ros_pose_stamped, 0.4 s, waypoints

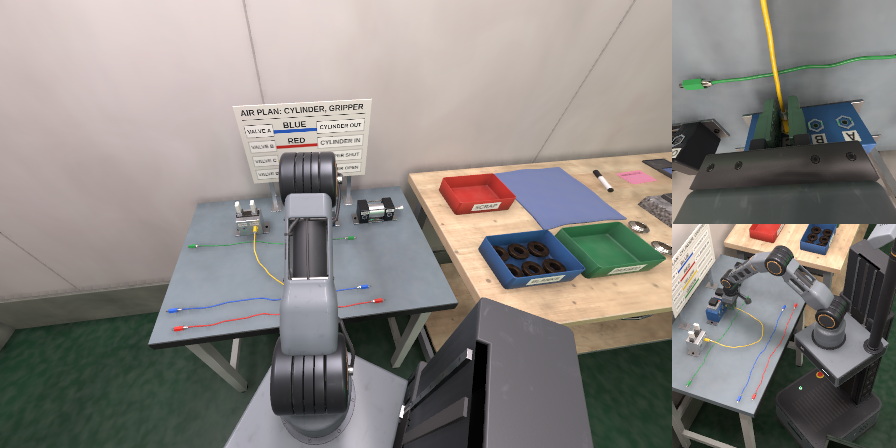R 293 -468 49, 4 -6 -100, 84 55 0, 13. Base. Head -65 46. Camera -25 92 722, 29 -63 -72, -91 -42 0
pose: {position: {x: 0.2935, y: -0.4682, z: 0.0489}, orientation: {x: 0.474, y: 0.880, z: -0.017, w: 0.032}}
gripper: {position: 0.0131}
base: {forward: 0.0000, left: 0.0000, turn_left: 0.000}
head: {pan: -1.139, tilt: 0.799}

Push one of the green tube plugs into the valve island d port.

pose: {position: {x: 0.2914, y: -0.4662, z: 0.0499}, orientation: {x: 0.475, y: 0.879, z: -0.017, w: 0.031}}
gripper: {position: 0.0265}
base: {forward: -0.0002, left: 0.0000, turn_left: 0.001}
